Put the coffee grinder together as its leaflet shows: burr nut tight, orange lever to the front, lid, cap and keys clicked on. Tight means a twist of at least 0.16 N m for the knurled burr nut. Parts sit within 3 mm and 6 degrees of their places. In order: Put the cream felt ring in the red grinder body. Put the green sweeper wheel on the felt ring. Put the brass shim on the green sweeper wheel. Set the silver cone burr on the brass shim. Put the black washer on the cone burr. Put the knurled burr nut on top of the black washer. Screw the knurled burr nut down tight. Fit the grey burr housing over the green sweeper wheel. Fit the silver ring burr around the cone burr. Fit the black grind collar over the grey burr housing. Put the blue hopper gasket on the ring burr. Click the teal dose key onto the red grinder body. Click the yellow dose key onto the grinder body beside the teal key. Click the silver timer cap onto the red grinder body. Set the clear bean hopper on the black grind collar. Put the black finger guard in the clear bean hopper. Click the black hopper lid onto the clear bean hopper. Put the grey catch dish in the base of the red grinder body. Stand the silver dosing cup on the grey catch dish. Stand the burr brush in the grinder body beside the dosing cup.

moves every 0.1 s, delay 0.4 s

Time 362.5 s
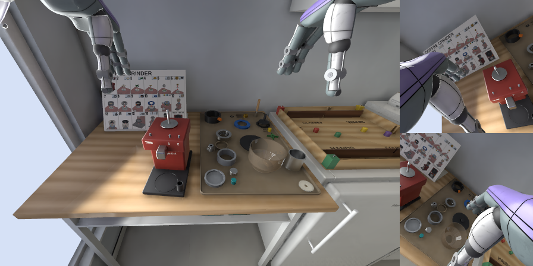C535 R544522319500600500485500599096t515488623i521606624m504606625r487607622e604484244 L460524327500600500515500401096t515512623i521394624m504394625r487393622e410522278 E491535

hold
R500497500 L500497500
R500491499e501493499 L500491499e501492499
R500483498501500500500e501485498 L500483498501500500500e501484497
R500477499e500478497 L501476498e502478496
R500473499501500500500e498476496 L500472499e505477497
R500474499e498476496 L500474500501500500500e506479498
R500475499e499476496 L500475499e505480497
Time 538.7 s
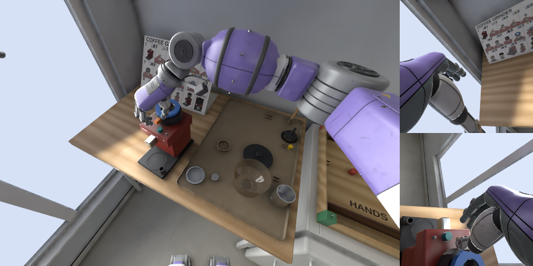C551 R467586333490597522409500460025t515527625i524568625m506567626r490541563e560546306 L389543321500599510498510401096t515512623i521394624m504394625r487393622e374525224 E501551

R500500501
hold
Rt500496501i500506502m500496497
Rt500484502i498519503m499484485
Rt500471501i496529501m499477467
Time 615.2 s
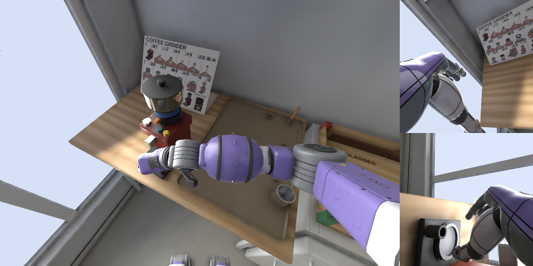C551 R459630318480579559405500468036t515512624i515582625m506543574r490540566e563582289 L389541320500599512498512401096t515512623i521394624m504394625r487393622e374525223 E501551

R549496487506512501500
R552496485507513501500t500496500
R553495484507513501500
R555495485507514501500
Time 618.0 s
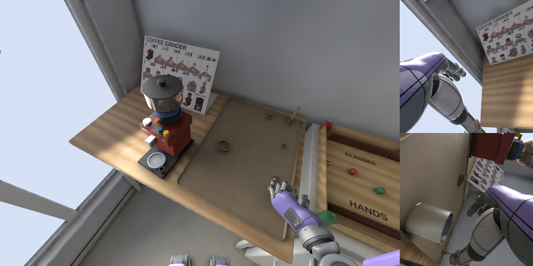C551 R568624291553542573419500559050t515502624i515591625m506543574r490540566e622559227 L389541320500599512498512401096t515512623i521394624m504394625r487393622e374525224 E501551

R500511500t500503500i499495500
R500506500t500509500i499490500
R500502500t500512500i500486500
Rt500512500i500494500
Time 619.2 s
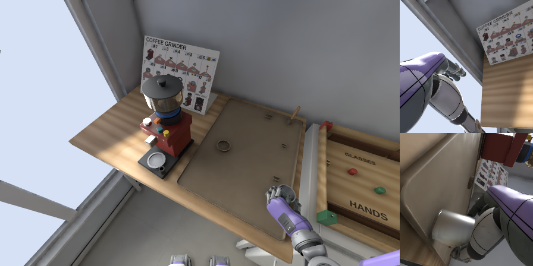C551 R568634291553542573419500559035t515511624i515578625m506543572r490540564e619566225 L389541320500599512498512401096t515512623i521394624m504394625r487393622e374525224 E501551

hold
R500498500m500500497r500501497
R499492500
R497485499500499500500m500500497r500501498
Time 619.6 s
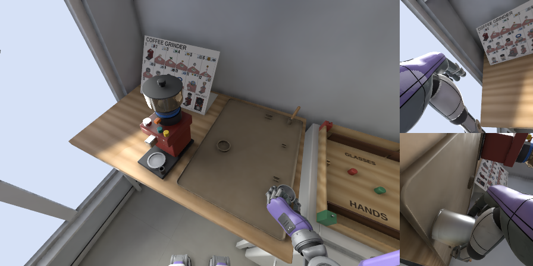C551 R568634291553542573419500559034t515512624i515578625m506544569r490540561e619566225 L389541320500599512498512401096t515512623i521394624m504394625r487393622e374525224 E501551

R486480501500495500500
R473478504500491500500m500501498r500501499
R460484507500489500500
R453494507500489500500
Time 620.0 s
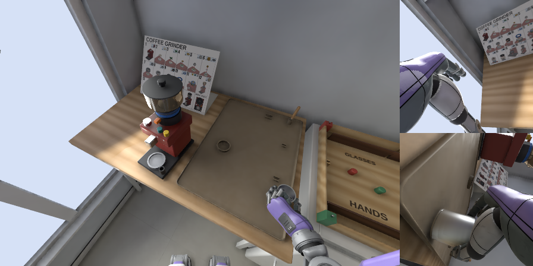C551 R568632291553542573419500559034t515512624i514578625m506544566r490541558e620564226 L389541320500599512498512401096t515512623i521394624m504394625r487393622e374525224 E501551

R448496507500489500500
R446495507500488500500
R447495507500488500500e479532511
R446494508500489501500e477532515
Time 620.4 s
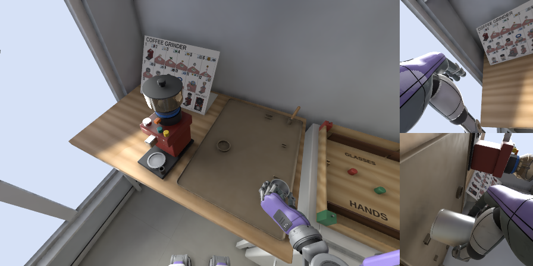C551 R557625292545542578413500550034t515512624i514578625m506544563r490542557e619565226 L389541320500599512498512401096t515512623i521394624m504394625r487393622e374525224 E501551

R449494509500489501500
R451494509500489500500
R450494508500488500500
R450494508500489501500
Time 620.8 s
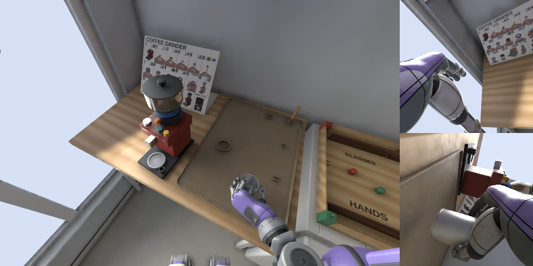C551 R531623296530542586406500533034t515512624i514578625m506545563r490542556e608583230 L389541320500599511498511401096t515512623i521394624m504394625r487393622e374525223 E501551

R450494508499489501500e470519527
R450495507499489500500e469516530
R449496508500489500500e467514531
R448497508500489500500
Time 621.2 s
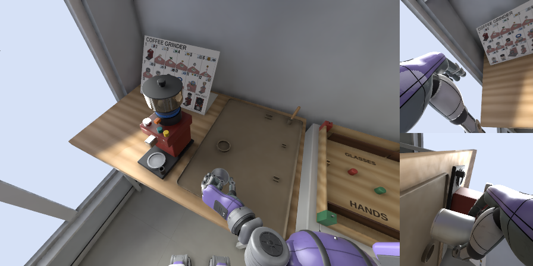C551 R512621299518542589402500519034t515512624i514578625m506545563r490542556e599591236 L389541320500599512498512401096t515512623i521394624m504394625r487393622e374525223 E501551

R449496509499488500500
R450494510499488501500t500519497i503482497r500501499
R451496510500489501500
R450498512500488500500
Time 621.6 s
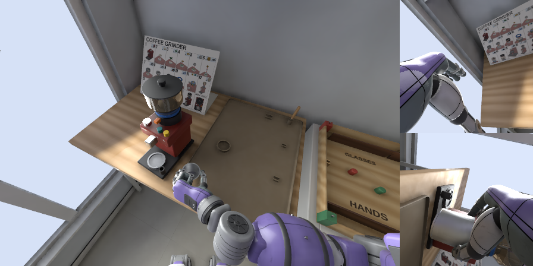C551 R487619303502542591400500502034t515512624i514578625m506545563r490542556e581600251 L389541320500599511498511401096t515512623i521394624m504394625r487393622e374525223 E501551

R456505519500486500500
R467513527499486500500
R489520533499490500500
R507522536499494501500
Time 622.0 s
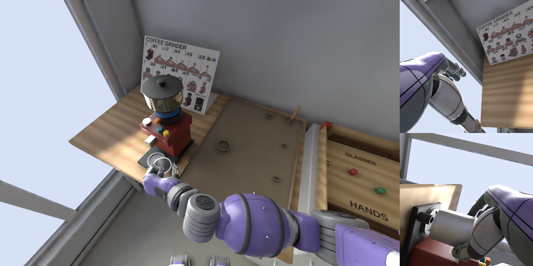C551 R464617307487542590401500485034t515512624i516578625m506545563r490543556e566601263 L389541320500599512498512401096t515512623i521394624m504394625r487393622e374525223 E501551

R514519528
R511514518500499500500
R505508508
R502503503
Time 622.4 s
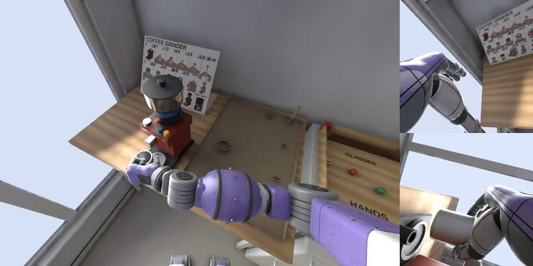C551 R453622317473542587405501470034t515512624i516578625m506545563r490543556e562596273 L389541320500599512498512401096t515512623i521394624m504394625r487393622e374525223 E501551

hold
hold
R500500500
Rt502518498i501482497
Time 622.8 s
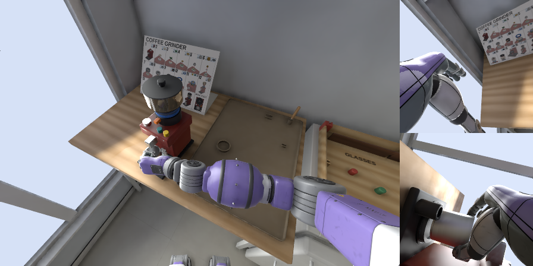C551 R456628325471542586405500468034t515512624i516578625m506545563r490543556e564594275 L389541320500599512498512401096t515512623i521394624m504394625r487393622e374525223 E501551

hold
R499499501
hold
R499500501
R499500501
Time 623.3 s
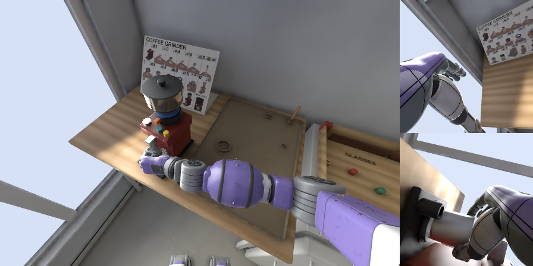C551 R457628325471542586405500468034t515512624i516578625m506545563r490543556e564594275 L389541320500599512498512401096t515512623i521394624m504394625r487393622e374525223 E501551

R499502501
R500505500
R500506500
R500505500
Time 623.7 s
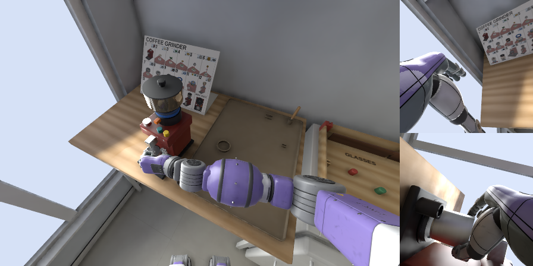C551 R456628326471542586405500468034t516512624i515578625m506545563r490543556e564594275 L389541320500599512498512401096t515512623i521394624m504394625r487393622e374525223 E501551

hold
hold
hold
Rt500509499i500491499
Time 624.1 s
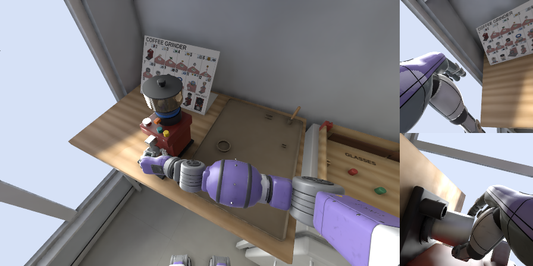C551 R456630326471542586405500468034t516512624i515578625m506545563r490543556e563595275 L389541320500599512498512401096t515512623i521394624m504394625r487393622e374525223 E501551

R501500500t501500500i500499500
Rt500499500i500501500
R500500500t500499500i501502500
Rt499499500i500502500
R500499500t499498500i500502500
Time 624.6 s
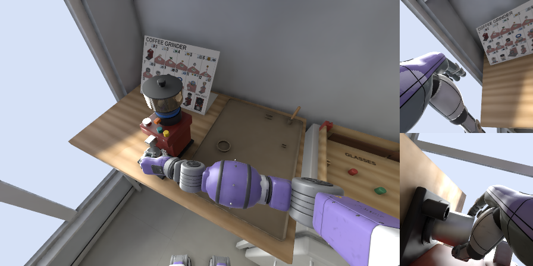C551 R456630326471542586405500468034t516512624i515579625m506545563r490543556e563595274 L389541320500599512498512401096t515512623i521394624m504394625r487393622e374525223 E501551

Rt499493500i500508500m500499504r500498504
R501500498t500495500i500507500m500500506r500497506
R503500491t500497500m500500506r500497507
R506497483m500500506r500499506
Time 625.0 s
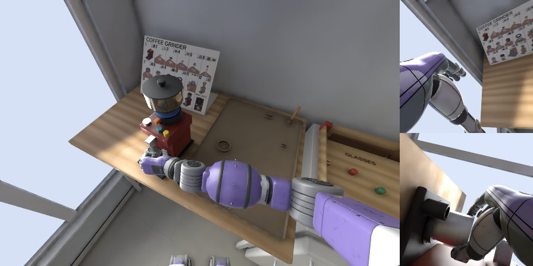C551 R456630326471542586405500468038t516510624i516581625m506545563r490543556e563595274 L389541320500599512498512401096t515512623i521394624m504394625r487393622e374525223 E501551

R509490474m500499505r500500504e515501491
R511482471
R508476478r500500501
R503477489r500500501
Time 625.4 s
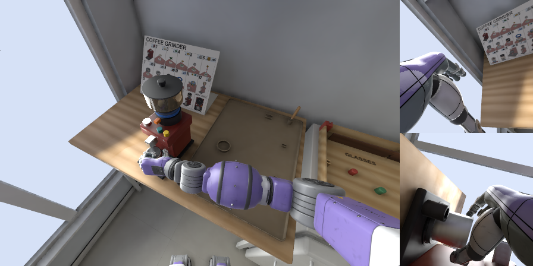C551 R457630323471542586405500468047t516504624i515588625m506544569r490540562e565596272 L389541320500599512498512401096t515512623i521394624m504394625r487393622e374525223 E501551

R500486497
hold
R500499501
hold
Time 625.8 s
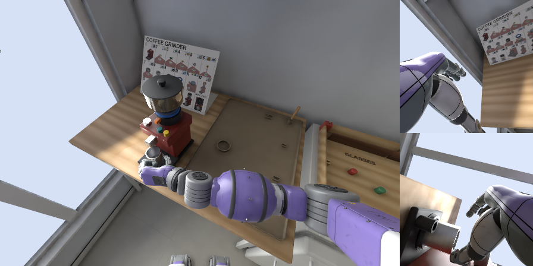C551 R461623314471542586405500468046t516504624i515588625m506543574r490540565e570595271 L389541320500599512498512401096t515512623i521394624m504394625r487393622e374525224 E501551

hold
Rt499499500i501503500m500500504
Rt499494500i503509500m499502521
Rt500488500i506511501m499523543
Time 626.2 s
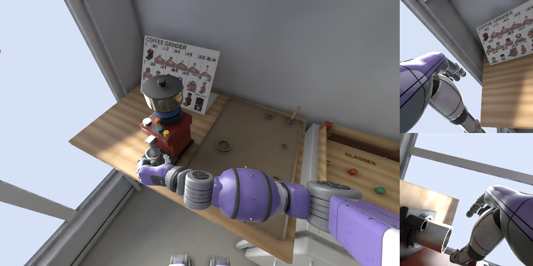C551 R461620314471542586405500468046t516504624i515588625m506543574r490540566e571594272 L389541320500599512498512401096t515512623i521394624m504394625r487393622e374525224 E501551

Rt500486499i506510500m500555545
Rt500490498i505509498m501554527
Rm501539507
Rm501517499
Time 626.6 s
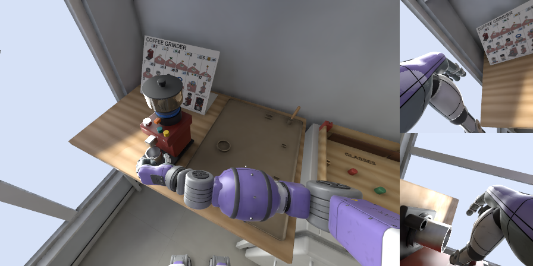C551 R461620314471542586405500468053t515500624i517595626m505543588r490540566e571594272 L389541320500599512498512401096t515512623i521394624m504394625r487393622e374525224 E501551

Ri501503499
Rm500503500
hold
hold
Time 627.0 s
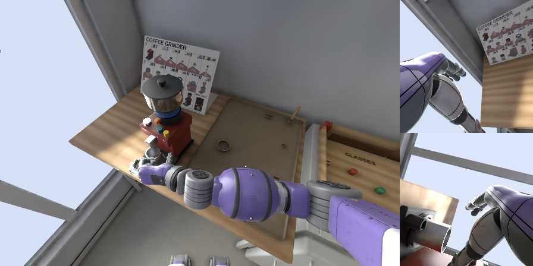C551 R461620314471542586405500468096t515488623i523603625m506602626r490540566e571594272 L389541320500599512498512401096t515512623i521394624m504394625r487393622e374525223 E501551

R511498502498504500500t500504501i500499500m500499500
R524496503496508499500t500513502i500494501m500493500
R537494503493512499500t500517501i500489500m500488500
R543493502491515499500t500514501m500488500
R548494502490517499500t500511500i500496498m500488500
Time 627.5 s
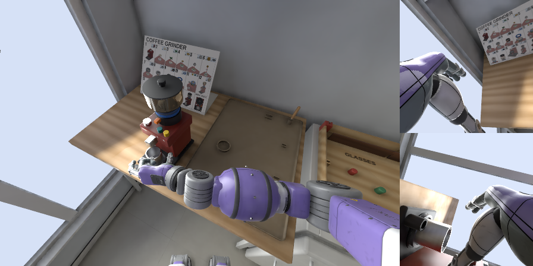C551 R461620314471542586405500468096t515488623i524604625m506607625r490540566e571594272 L389541320500599512498512401096t515512623i521394624m504394625r487393622e374525223 E501551

R549494502491517500500t500512500i500494499m500488500
R551493502491518500500t500514500i500489500m500488500
R550492502490518501500t500512500i500488500m500488500e527488488
R551492504490517502500t500509500i500488500m500488500
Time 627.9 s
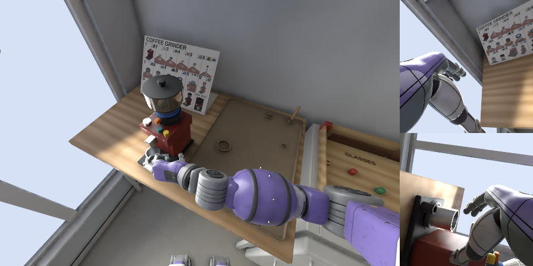C551 R475618315485551585401499484074t515504624i523592626m506595625r490540566e579593268 L389541320500599512498512401096t515512623i521394624m504394625r487393622e374525223 E501551

R554492508491517502500t500509500i500488500m500488500
R553493513491517502500t500502500i500488500m500490500
R552493518491517503500t500503500i500495500m500495500
R549494521492517504500t500501500m500499500
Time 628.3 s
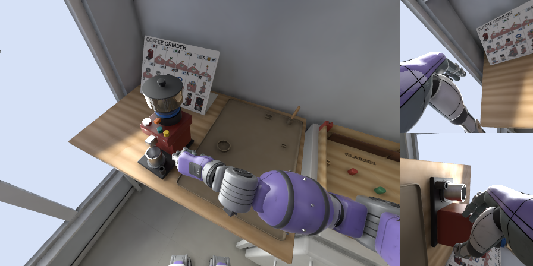C551 R500615315508564576401497512044t515520625i523580625m506579625r490540566e595588260 L389541320500599512498512401096t515512623i521394624m504394625r487393622e374525224 E501551

R547495521492517504500t501509498i500497499m500497499r500500499
R542494521492517505500t500502500i500498500m500499500r500500501
R539494521492517506500t501506498i500496499m500497499r500500499
R537495522492517506500t500497500i500500501m500500501r500500501
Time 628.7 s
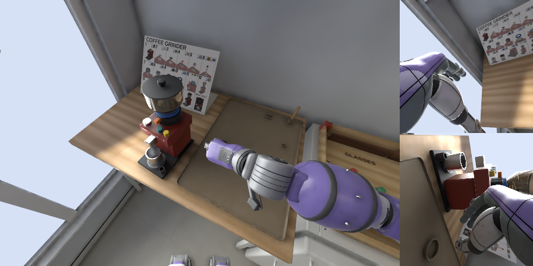C551 R523612321522574563407496536027t515525625i524568625m506568625r490540566e606578256 L389541320500599512498512401096t515512623i521394624m504394625r487393622e374525223 E501551

R536496523493517506500
R539497526493518507500t500496501i500501500m500501500e507485503
R542497528494517507500
R541496531495517508500
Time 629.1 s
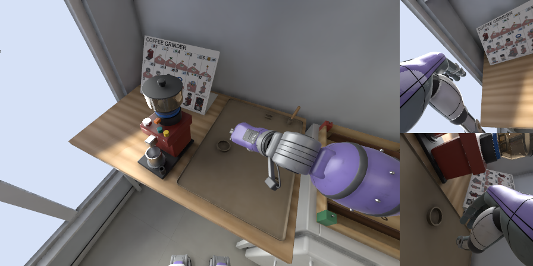C551 R541610329529583547419495559019t515531623i524565625m506565625r490540566e612570255 L389541320500599512498512401096t515512623i521394624m504394625r487393622e374525224 E501551

R540496533495517508500
R540494534495517508500
R542493534496517509500
R543494533497517509500
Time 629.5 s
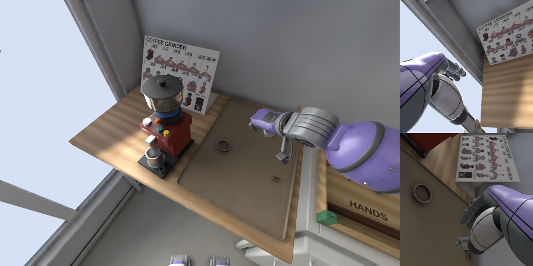C551 R556609339531589533435495576024t515527624i524566625m506566625r490540567e614566256 L389541320500599512498512401096t515512623i521394624m504394625r487393622e374525224 E501551

R544496532498517509500
R544497534498517510500
R543496535499517509500
R543495535500517509500
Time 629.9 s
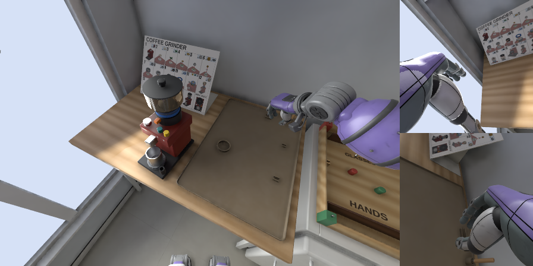C551 R573607352525595518457494590024t515527624i524566625m506566625r490540567e613564260 L389541320500599512498512401096t515512623i521394624m504394625r487393622e374525224 E501551

R542495533500517509500
R539498530501516509500
R532503526502515508500
R520511516501510505500
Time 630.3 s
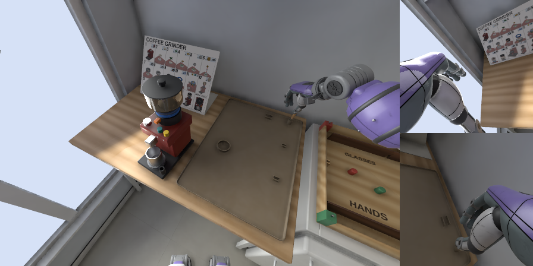C551 R594605368513599509485493599024t515527624i524566625m506566625r490540567e608563269 L389541320500599512498512401096t515512623i521394624m504394625r487393622e374525224 E501551

R509516507501505502500
R503513501
R500507500
hold
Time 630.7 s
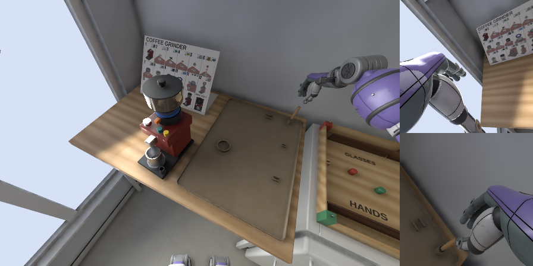C551 R608605380501600508509492599024t515527624i524566625m506566625r490540567e602562279 L389541320500599512498512401096t515512623i521394624m504394625r487393622e374525224 E501551

hold
R500500500
hold
R500501500
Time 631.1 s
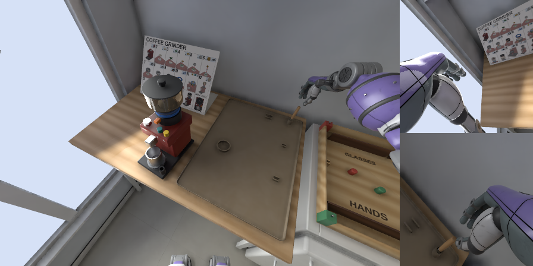C551 R610610381500600509511491599024t515527624i524566625m506566625r490540567e601563279 L389541320500599512498512401096t515512623i521394624m504394625r487393622e374525224 E501551

R500507500
R499515501
R499521501
R500523500
R501519499
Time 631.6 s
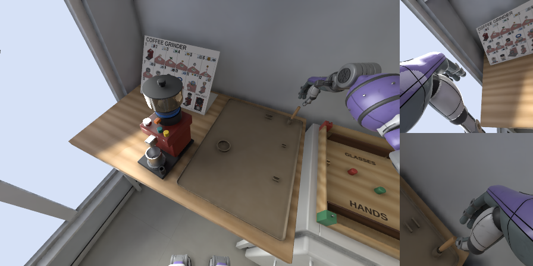C551 R609610381500600509511491599024t515527624i524566625m506566625r490540567e600564279 L389541320500599512498512401096t515512623i521394624m504394625r487393622e374525224 E501551

R502512499t500502500i500499500m500498500
R502506500t500505500i500496500m500496500
R501503500m500496500
Rt500504500i500496500m500496500
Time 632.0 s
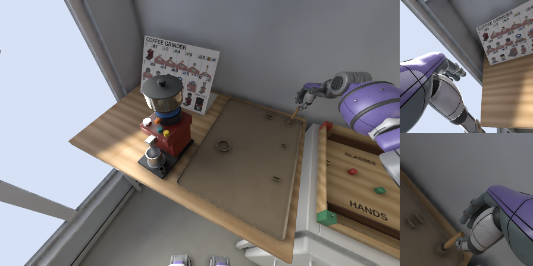C551 R609619381500600509511491599024t515527624i524566625m506566625r490540567e598567279 L389541320500599512498512401096t515512623i521394624m504394625r487393622e374525224 E501551

R499500499t500503500i500496500m500496500
Rt500503500i500496500m500496500
R500501499t500504500i500496500m500496500
Ri500496500m500496500
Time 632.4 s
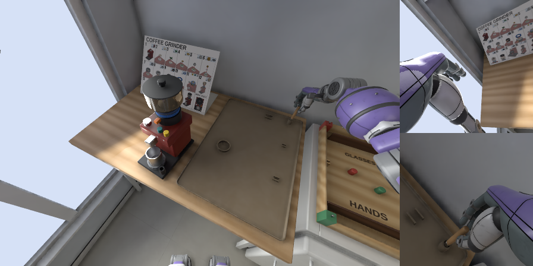C551 R610622381500600509511491599016t515531624i524563625m506562625r490540567e597567280 L389541320500599512498512401096t515512623i521394624m504394625r487393622e374525224 E501551

R500501500t499504500i500496500m500496500
Rt499500500i500499500m501500500
Rt500505498i499499499m500499499r500500499
Rt501511496i499496498m500496498r500500497
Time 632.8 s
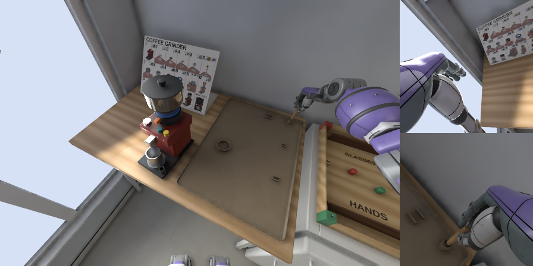C551 R610622381501600509511491599008t516535624i524559625m506558625r490540567e598567279 L389541320500599512498512401096t515512623i521394624m504394625r487393622e374525224 E501551

Rt502514495i499494498m499494497
R500498500r500500497
R500491500i499493498m500494497r500500497
R498482499r500500497
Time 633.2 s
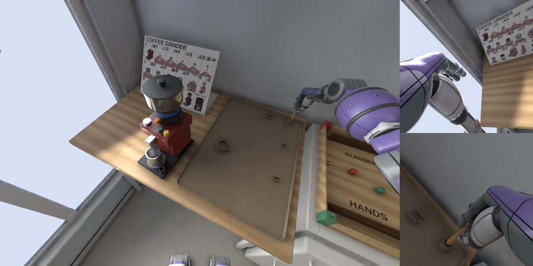C551 R610622381501600509511491599005t515536624i523557625m506557625r490540566e598567279 L389541320500599512498512401096t515512623i521394624m504394625r487393622e374525224 E501551

R491473495500496500500r500500497
R481468488500491500500r500500497e519491486
R469476480500488500500
R459487474499487500500r500501497
